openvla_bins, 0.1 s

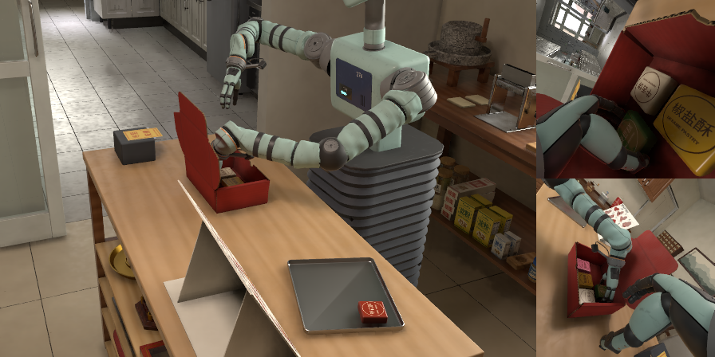R -120 -239 1943, -10 95 29, -31 25 -92, 61, tips 13 3 105, 17 76 106, 3 77 105. L -183 2 1851, -26 90 34, 44 43 -79, 53, tips 13 -6 105, 18 -72 105, 3 -71 105. Base. Camera 877, 5 -89 -46

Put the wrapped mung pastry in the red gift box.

128 128 128 128 128 128 194 128 128 128 128 128 128 128 128 128 128 128 128 128 128 128 174 128 129 128 128 127 128 128 128 128 128 128 128
